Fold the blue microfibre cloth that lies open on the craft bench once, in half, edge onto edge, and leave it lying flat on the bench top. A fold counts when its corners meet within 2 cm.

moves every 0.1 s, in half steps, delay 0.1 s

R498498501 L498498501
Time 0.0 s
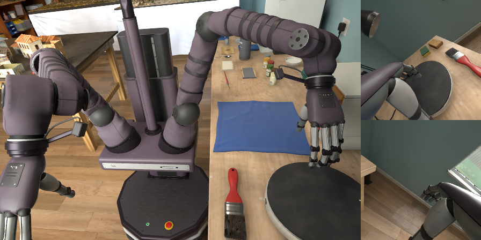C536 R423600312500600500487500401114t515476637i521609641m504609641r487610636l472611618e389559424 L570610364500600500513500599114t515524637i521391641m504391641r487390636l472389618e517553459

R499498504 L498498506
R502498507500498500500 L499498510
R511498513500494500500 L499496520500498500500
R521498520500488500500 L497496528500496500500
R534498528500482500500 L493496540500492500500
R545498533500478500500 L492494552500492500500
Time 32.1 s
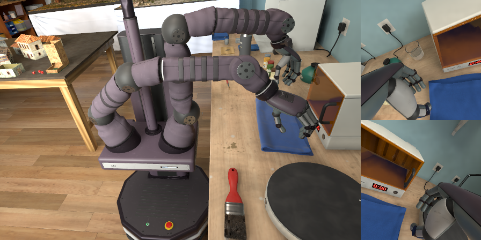C536 R571616386522597497586479454036t515516639i521567641m504568640r488569636l473570620e446578426 L590615463481597486405478480035t515483640i521433641m504433641r488432636l472429621e488549443

R469484494499498504500 L484482512501512496500
R461482491500498506500 L483482516502516494500
R452478487500498506500 L480480519502518494500
R446474485500498506500t500495501i500505500m500505500r500505500l500506500 L479478523502520492500t500505500i500495500m500495500r500495500l500495500
R443472480500498506500 L476476527502520492500
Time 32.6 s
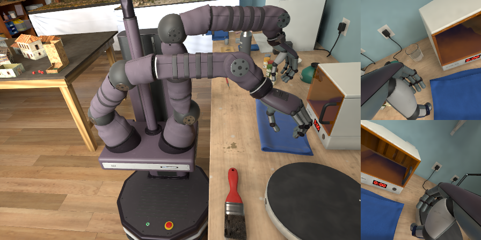C536 R564612385519598497588481455036t515516639i521567641m504568640r488569636l473571620e440574425 L587612466483598489402482490036t515483640i521432641m504433641r488431636l472429621e484549446

R442474478500498506500t501495500i500506500m500505500r500505500l500505500 L478474527502520492500
R437476479502496507500t501493500i500507500m500506500r500506500l500506500 L476474529502522492500t500507500i500493500m500493500r500494500l500493500
R432476477502496507500t500495500i500505500r500504500 L475476531502522494500t500505500i500496500m500496500r500496500l500496500
R427478478502496509500t500491500i500508500m500509500r500509500l500509500 L472476534502522494500t500510500i500491500m500490500r500490500l500490500
R424476475t500495500i500505500m500505500r500505500l500505500 L472478536502522492500t500505500i500496500m500495500r500495500l500495500
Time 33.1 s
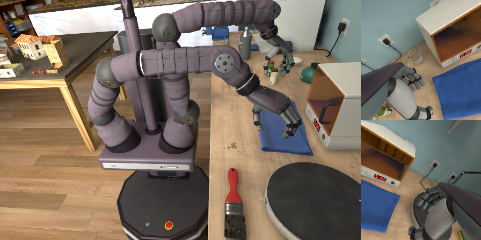C536 R551608380515599498589486457055t515507640i521577641m504577641r488578636l473581621e431570422 L583607473487599492401487505054t515493640i521423641m504423641r488423636l472420621e479549451

R422478475500498508500t500490500i500510500m500510500r500510500l500509500 L471478538502522492500t500511500i500489500m500489500r500489500l500490500
R421478470500498506500t500495500i500505500m500505500r500505500l500504500 L471480540502522492500t500504500i500496500m500496500r500496500l500496500e479504523
R417480469500496508500t500489500i500510500m500511500r500511500l500508500 L471478540502520492500t500511500i500489500m500489500r500489500l500489499
R414482466502496507500t500495500i500504500m500504500r500505500 L469480539502520492500t500504500i500496500m500496500r500496500l500496499
R410484465502496509500t500489500i500511500m500511500r500511500l500509500 L468478541502520492500t500512499i500488499m500489499r500489500l501493500
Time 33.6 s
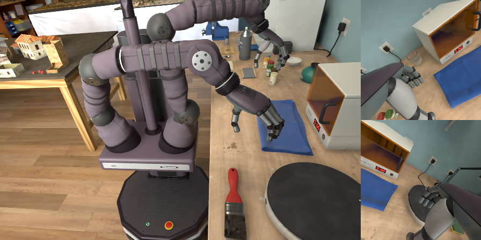C536 R534603374510600498591490459082t515494640i521590641m504591641r488591636l472592621e419566420 L577603481491600496402492520081t515506640i521410641m504410641r488409636l472406621e474550456

R409486463t500494500i500507500m500506500r500506500l500508500 L467480545502522492500t500507499i500493499r500493500l500493500
R407484460500498506500t500491500i500511500m500511500r500511500l500511500 L467484547502522494500t501510500i500488500m500488500r500488500l500485498
R407484460500498506500i500506500m500506500r500506500l500506500 L467486547502522494500t500505500i500495500m500495500r500495500l500496500
R411484461500498508500t500491498i500510500m500510500r500510500l500507498e449496488 L469486545502520494500t500509498i500490500m500490500r500490500l500494498
R417486463500498508500l500504498 L469486544502518494500l500497499
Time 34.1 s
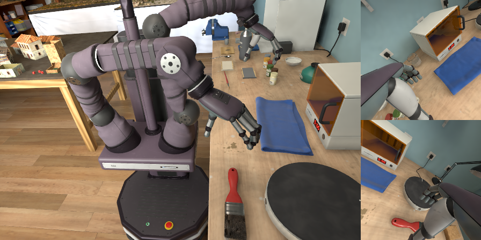C536 R515600366505600499592495461106t515482640i521603641m504603641r487604636l472605621e407563419 L571600490496600498407497536106t515518640i521397641m504397641r488397636l472395620e469552464

R426488467500498506500t500495498 L473488538502514494500
R433490473501498504500 L477488533501512496500l500498499
R449492482501498502500 L483490524501510496500
R462494486 L488492515
L492496508
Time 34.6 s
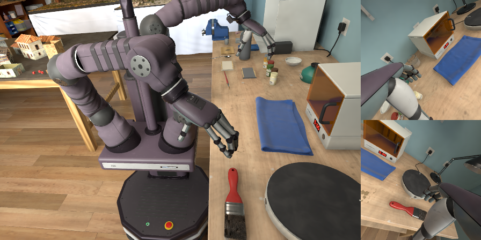C536 R501598360502600499592498462114t515475637i521609641m504609641r487610636l472611618e400563418 L567597497500600499411500545114t515524637i521391641m504391640r487390636l472389618e467553469

hold
Ll500501501
hold
Ll500500501
hold
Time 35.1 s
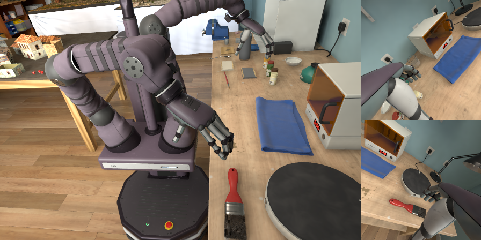C536 R499598359501600500593499462114t515475637i521609641m504609641r487610636l472611618e399563418 L566597498500600499411500545114t515524637i521391641m504391640r487390636l472389618e466553469

hold
hold
hold
hold
hold
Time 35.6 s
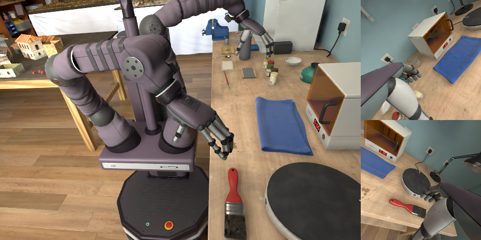C536 R499598359501600500593499462114t515475637i521609641m504609641r487610636l472611618e399563418 L566597498500600499411500545114t515524637i521391641m504391640r487390636l472390619e466553469

hold
hold
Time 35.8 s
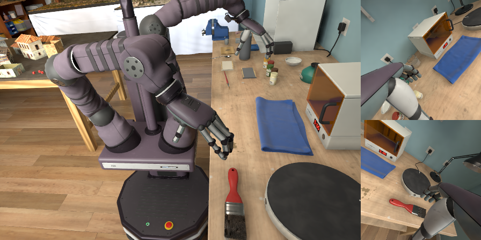C536 R499598359501600500593499462114t515475637i521609641m504609641r487610636l472611618e399563418 L566597498500600499411500545114t515524637i521391641m504391640r487390636l472390619e466553469

hold
hold
hold
hold
hold
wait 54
done
